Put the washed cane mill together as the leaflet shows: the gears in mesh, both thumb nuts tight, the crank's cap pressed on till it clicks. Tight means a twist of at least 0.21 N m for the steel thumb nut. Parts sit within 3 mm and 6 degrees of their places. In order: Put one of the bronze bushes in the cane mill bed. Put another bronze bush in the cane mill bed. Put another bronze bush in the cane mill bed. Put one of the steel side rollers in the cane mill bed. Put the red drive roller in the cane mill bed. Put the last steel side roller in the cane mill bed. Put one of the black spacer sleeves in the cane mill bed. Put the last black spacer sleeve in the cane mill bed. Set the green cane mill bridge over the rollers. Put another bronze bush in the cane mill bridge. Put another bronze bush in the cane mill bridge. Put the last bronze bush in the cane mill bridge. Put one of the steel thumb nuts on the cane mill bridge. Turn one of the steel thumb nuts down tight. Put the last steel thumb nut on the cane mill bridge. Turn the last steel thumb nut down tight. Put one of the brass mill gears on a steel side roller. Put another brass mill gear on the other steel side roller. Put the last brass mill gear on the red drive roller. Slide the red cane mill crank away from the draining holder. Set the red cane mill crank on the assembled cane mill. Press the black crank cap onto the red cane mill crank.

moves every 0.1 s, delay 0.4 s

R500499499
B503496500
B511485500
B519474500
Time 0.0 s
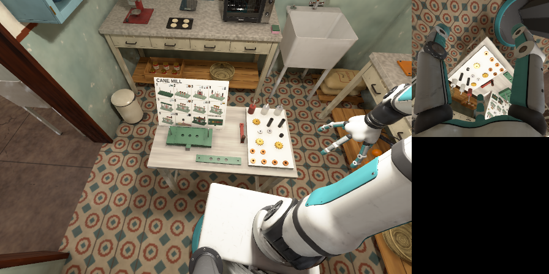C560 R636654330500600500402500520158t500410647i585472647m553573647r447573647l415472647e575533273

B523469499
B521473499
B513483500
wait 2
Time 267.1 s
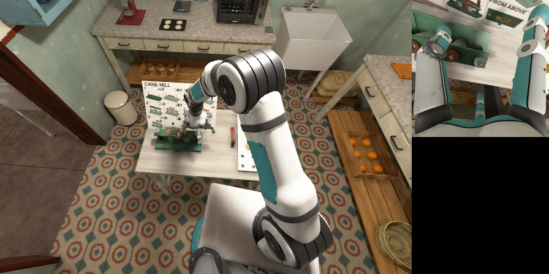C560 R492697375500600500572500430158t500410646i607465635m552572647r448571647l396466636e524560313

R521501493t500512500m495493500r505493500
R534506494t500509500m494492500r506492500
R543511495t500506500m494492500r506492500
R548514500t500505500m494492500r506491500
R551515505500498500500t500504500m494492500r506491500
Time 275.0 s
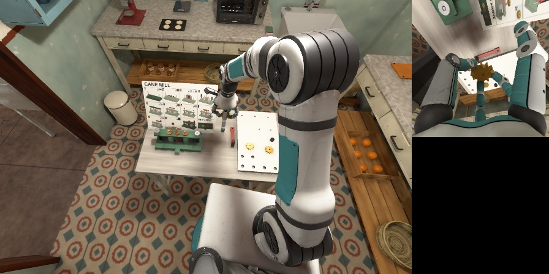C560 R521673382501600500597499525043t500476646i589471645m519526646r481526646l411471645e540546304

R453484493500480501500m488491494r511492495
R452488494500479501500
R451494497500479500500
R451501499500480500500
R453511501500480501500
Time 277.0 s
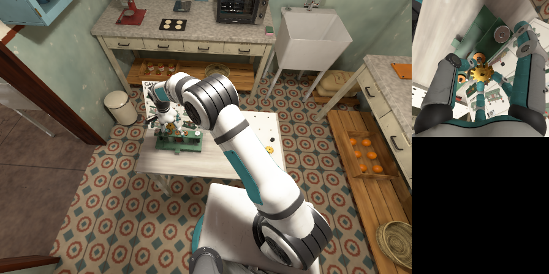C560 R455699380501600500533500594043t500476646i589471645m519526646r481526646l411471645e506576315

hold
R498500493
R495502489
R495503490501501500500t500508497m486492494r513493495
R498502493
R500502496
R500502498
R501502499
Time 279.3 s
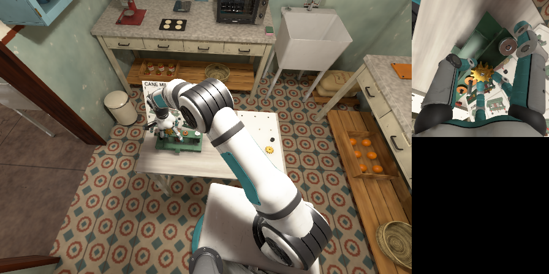C560 R452705376500600500533500594043t500476646i589471645m518526646r481526646l411471645e504579315

Rt500499500m500499500r500499500
Rm500501500r500501500
Rm500501500r500501500
Rt500499500m500501500r500501500
Ri502499499m500501500r500501500l498500499
Rt500494500i504499498m502504500r498505500l496499498
R501497499t500488500i512496493m505508500r495509500l486496493
R501490498t500485500i513495492m508512499r492512499l486495492
R501482498t500487500i513495492m507510500r493509500l484495490
R503471500t500492500i510496493m504505500r496504500l489496491
R508463501500501500500i509497493m501500500r499500500l492498493
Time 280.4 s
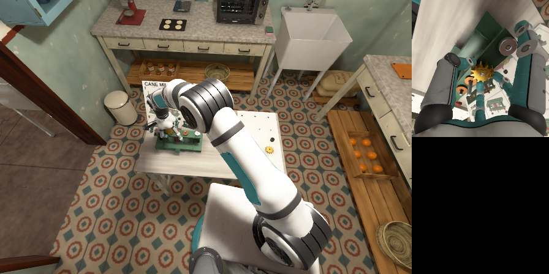C560 R452705376500600500533500594056t500469647i594470643m522530647r478531647l406469642e504579315

R520459504500503500500i506498495m499498500r501498500
R532462506500504500500i504499496m498498500r502498500l498499498
R542471508500506500500m498498500r502498500l498499498
R548482507499507500500i501500499
R552492506499508500500i504499496
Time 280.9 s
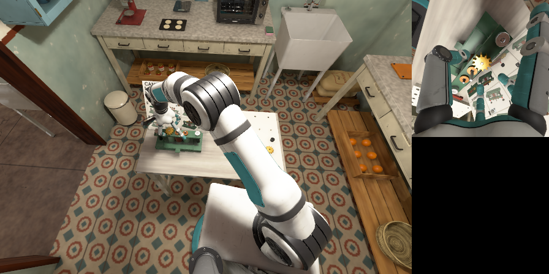C560 R457689378500600501535499594077t500455647i611464631m528538646r472538646l392465634e510568311

R553498504500508500500i504499496
R553503501500507499500
R553507500500507499500i504499496
R552511499500508500500
R552513497500508500500
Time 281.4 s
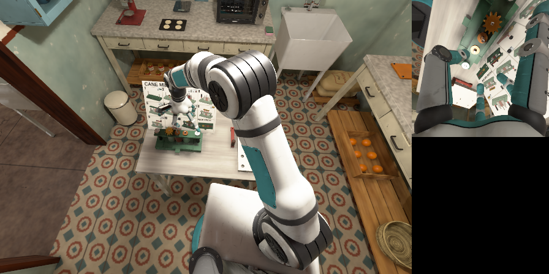C560 R480681381499600500546500589074t500455647i610464632m526536646r474537646l393465634e523557310

R551515495500508499500
R550516494500507499500
R550517492500507500500
R549519491501507500500
R548521490501507499500
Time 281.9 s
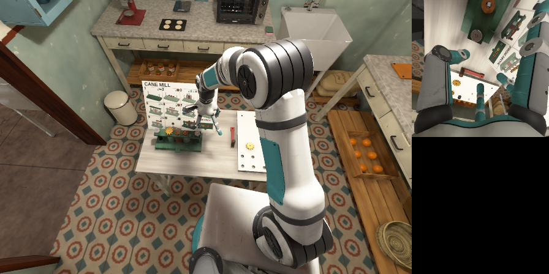C560 R509687381499600500559501581074t500455647i611464631m526536646r474537646l393465634e535553312

R547522488500507499500
R546524487500507500500
R545525486500507500500
R544526485500506499500
R541528484500506499500
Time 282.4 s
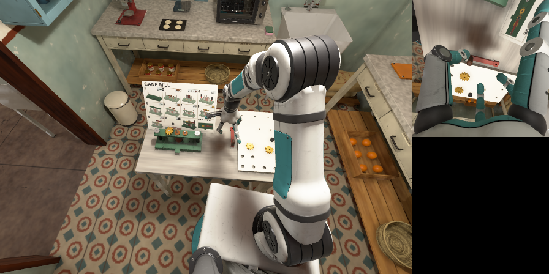C560 R536698377500600500569500572074t500455647i611464631m526536646r474537646l393465634e546555316

R536529485501506500500
R530528486501505500500
R519523489
R509517494500501499500
R504508497
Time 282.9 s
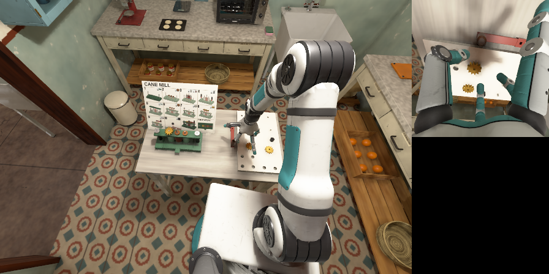C560 R559713370500600500578501563074t500455647i611464631m526536646r474537646l393465634e559562322

hold
hold
hold
hold
hold
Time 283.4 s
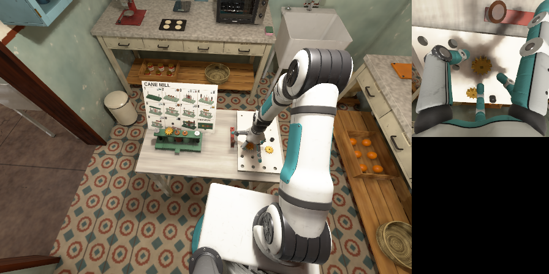C560 R566723366500600500580500560074t500455647i611464631m526536646r474537646l393465634e562567326

hold
R501505499t500504500i502499498m498497500r502497500l495498495
R501510499t500505500m497496500r502496500
R501512499t500505500r503496500
R501511500t500505500m497496500r503496500
R501508499t500505500m497496500r503497500
R500505499t500505500r503496500
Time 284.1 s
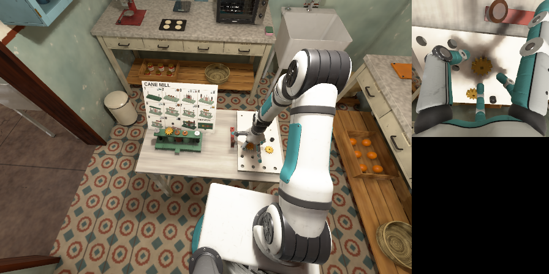C560 R566725366500600500580500560069t500458647i612464631m525534646r475535646l392465634e562568327

Rt500505500m497496500
Rt500505500m498496500r502496500
Rt500505500m498496500r502496500
Rt500505500m498496500r499500500
Rt500505500m497497500r499501500
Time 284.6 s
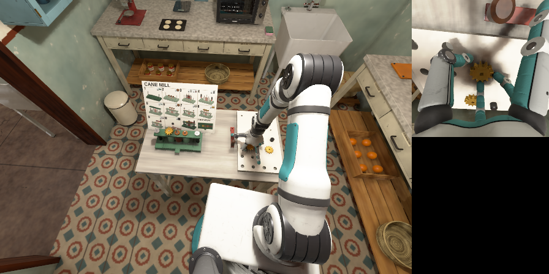C560 R566729366500600500580500560055t500466647i612464630m521529646r479529646l392464633e562572329

R501500498t500505500m500501500
Rt500501500m499500500r501500500
Rt500504498i499500500m497496498r504496499l497499497
Rt500508496i497501503m494491496r507492497l500501500
Rt500512494i494502505m492489495r508490496l503501503
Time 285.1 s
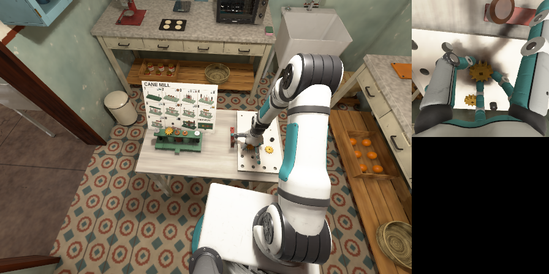C560 R566729366500600500580500560048t500473647i612464630m519526647r478529647l392464633e562572329

Ri494502505l505502504
Ri494502505m491491496l504501503
Ri494502505r507494497l504501503
Rl505502503
Rm492490495
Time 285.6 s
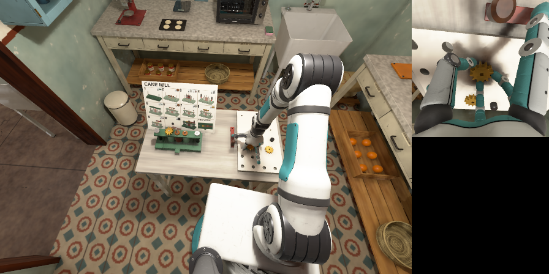C560 R566730366500600500580500560043t500475645i606466635m519524646r480525646l395466636e562572329

hold
Rl505501503
Rl506502503
hold
hold
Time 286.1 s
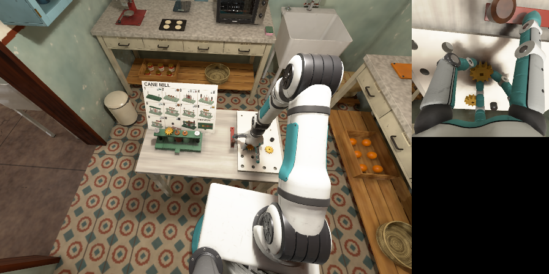C560 R566730366500600500580500560043t500475645i600467640m519524646r480525646l402468641e562572329

Rr508494497l504501502
hold
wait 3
R500490499
R497480500
R488471501
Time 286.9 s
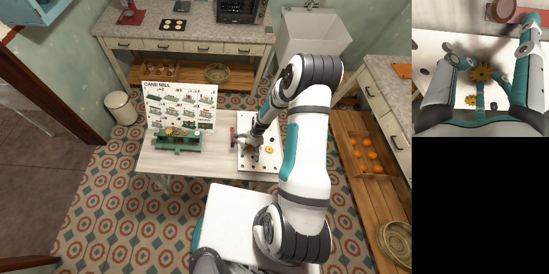C560 R566730366500600500580500560043t500475645i600467640m519524646r481526646l411471645e562572329

R477465501
R466466502
R458471504m490491495
R453476504
R451479505500499501500
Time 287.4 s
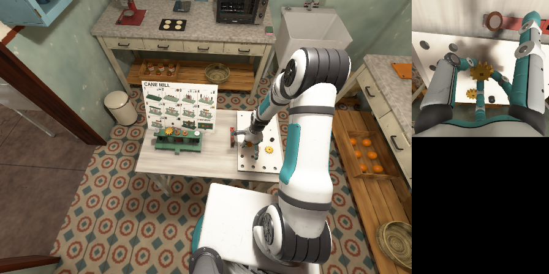C560 R559716367500600500580499560043t500475645i600467640m519524646r481526646l411471645e558563323

R450482505
R449485504t501510496r508494496
R449487504
R449488505500499500500
R448489505
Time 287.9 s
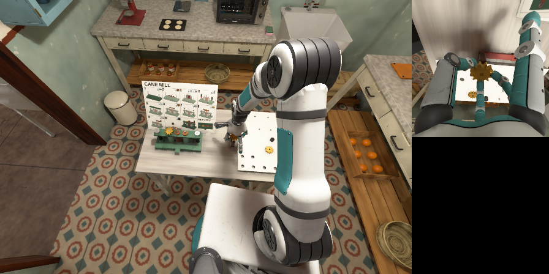C560 R532705370500600500580500561043t500475645i600467640m519524646r481526646l411471645e544556316

R448490504500499501500
R448492504
R448493505
R451495504
R457496503
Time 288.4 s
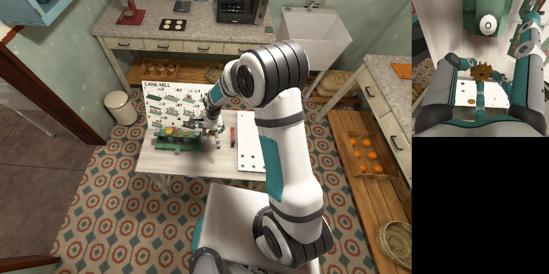C560 R505700373501600500579499562043t500475646i600467640m519524646r481526646l411471645e530557314

R469498502500499501500
R481500502
R492500500t501510496m489491495r508495497
R498499499
hold
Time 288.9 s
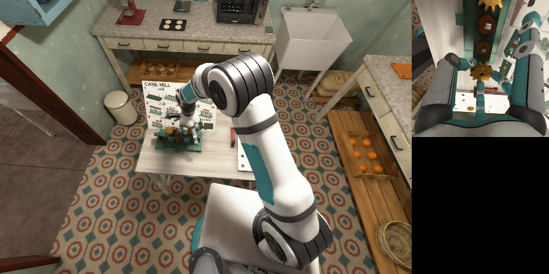C560 R480698375500600500578500562043t500475646i600467640m519524646r481526646l411471645e519563313

hold
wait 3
R495500499t501509496m488490494
R490503498
R491504498
R494503498
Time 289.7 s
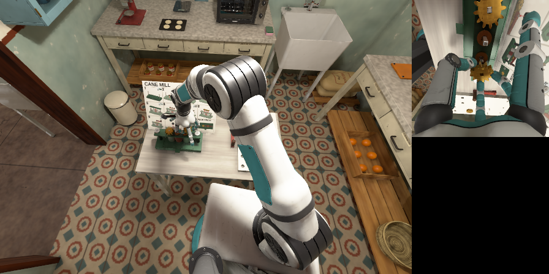C560 R478698376500600500578500562043t500475646i600467640m519524646r481526646l411471645e517564314

R498501499
R500501499
R501502499
R501502498t501509496m488490494
R501503498t501509496
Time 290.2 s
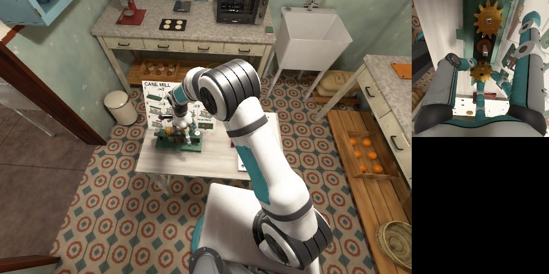C560 R474701375500600500578500562043t500475646i600467640m519524646r481526646l411471645e515567314

R501504498t501509496
R501502499t501509496m487490494
Rt501509496
Rt501507496m488492494r509494496
Rt501506497m488494495r510493496
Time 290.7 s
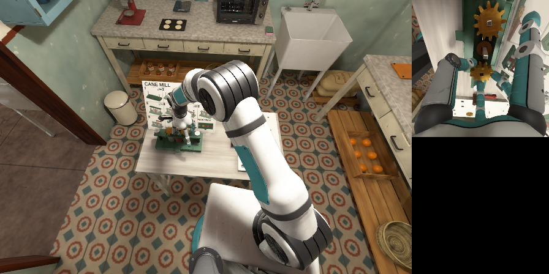C560 R474703375500600500578500562042t500475646i600467640m519524646r481526646l411471645e514568315

R501499498t501506497
R501500498t501506497
R501502498t501506497
R501504498500501500500
R501504498t501506497
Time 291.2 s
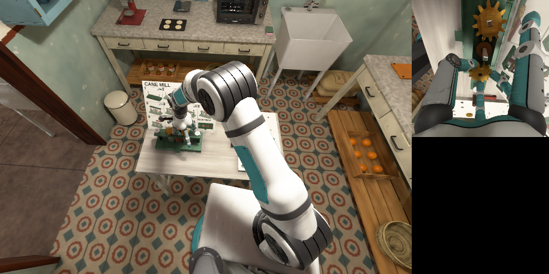C560 R474704376500600500578500562040t500477645i600467640m518521645r480526646l411471645e514568315

Rt501506497m487494494
Rt501506497r511493495
Rt501505497
Rt501505498m487495495
Rt501505498
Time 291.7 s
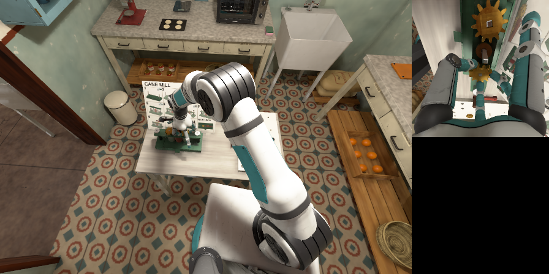C560 R474705375500600500579500562039t500478645i600467640m517521645r480526646l411471645e514570316

Rt501505498
Rt501506498
Rt501504498m493496497r507496497
Rt500501499m498499499r502499499
Rt500499500m500501500r500501500
hold
Rt500499500m500501500r499500500
Rt500498500r499501500
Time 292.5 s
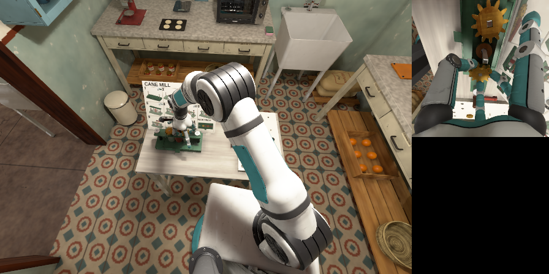C560 R474705375500600500579500562040t500477645i600467640m518521646r480526646l411471645e514569316

Rt500495500m501503500r498503500
R501498499t500487501i505498496m504508500r495507500l490497495
R501496499t500483501i507498495m506513500r493510500l485495491
R501489499t500485501i507498495m508515500r493510500l482494488
R502480499i506498495m504508500r496506500l486496489
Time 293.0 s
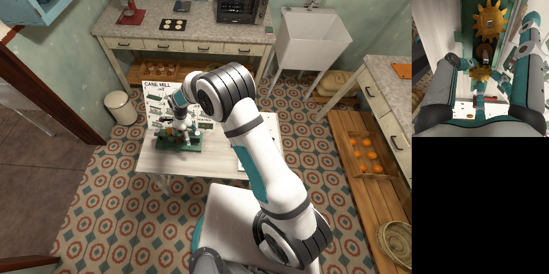C560 R474705375500600500579500562046t500474645i600467640m520524646r479529646l411471645e514570316

R504469498i505498496m502502500r499502500l490497492
R511462497i505498495r501499500l494498495
R523460496500498500500i504499496
R536466495500497499500r502498500
R546478494500497499500
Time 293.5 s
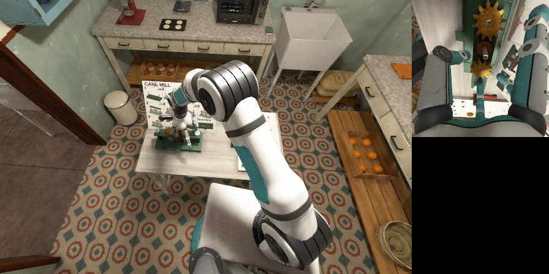C560 R474699375500600500579500562077t500456646i608465634m527538646r471539646l392465633e516564313

R551490493499497500500
R553499492499497500500
R553504492500496499500
R552508492500496499500
R551511492500497500500
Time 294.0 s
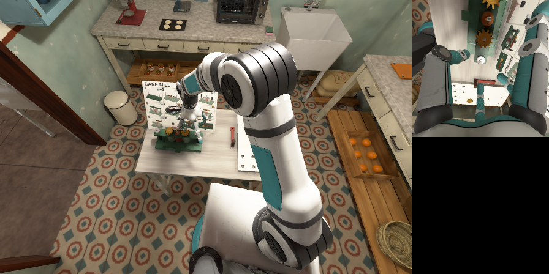C560 R492683373500600500576500565075t500455647i609465633m527537646r473537646l388463629e529551306

R551513492500497500500
R551515492500496499500
R551517493500496499500
R550518493500497500500
R549519493501497500500
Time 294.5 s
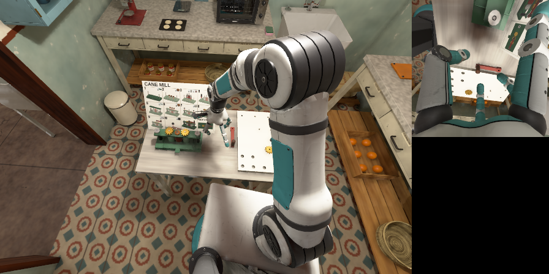C560 R520687370499600500572501570075t500455647i609465633m527537646r473537646l388463630e541547306

R549520492501497499500
R549521492500497499500
R548522492500496499500
R548522493500496499500
R548523493500497500500
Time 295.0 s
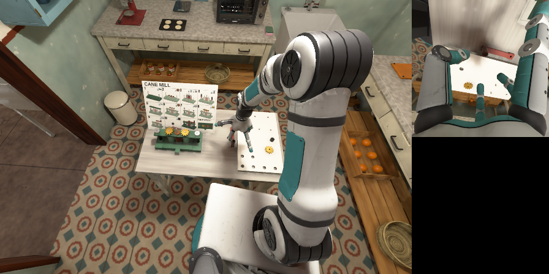C560 R551699366499600500566500575075t500455647i609465633m527537646r473537646l388463630e553550311

R547524493500497500500
R546524493501497499500
R542523493501498499500
R535520495500498499500
R525515496500498499500
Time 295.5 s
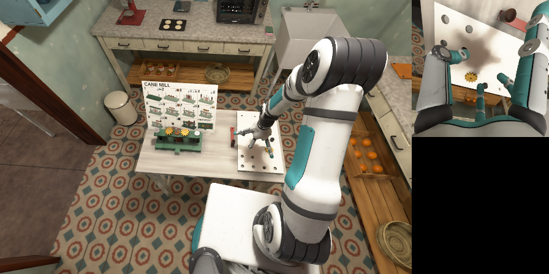C560 R575711362499600500561501579075t500455647i609465633m527537646r473537646l388463630e568558318

R515510497
R506504498
R502500499
hold
hold
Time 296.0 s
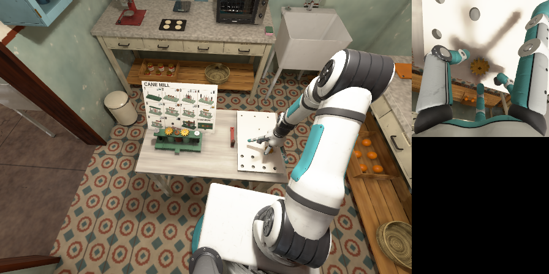C560 R593722360500600500558500582075t500455647i609465633m527537646r473537646l388463630e579567322

hold
hold
R499499499
hold
hold
hold
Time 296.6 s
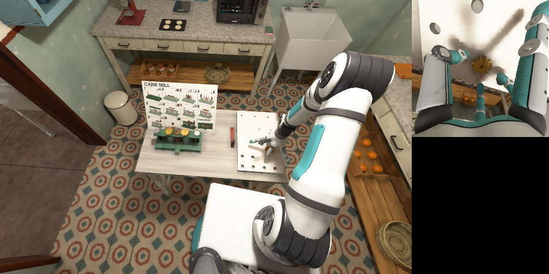C560 R594723360500600500558500582075t500455647i609465633m527537646r473537646l388463630e580567322

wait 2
R501505499t500503500m498498500r502497500
R501511499t500505500m497497500r502496500
R501512499r502496500
R501511499t500505500m498497500r503496500
R500508499t500505500m498497500r503497500
R500505499t500505500m498497500r503497500
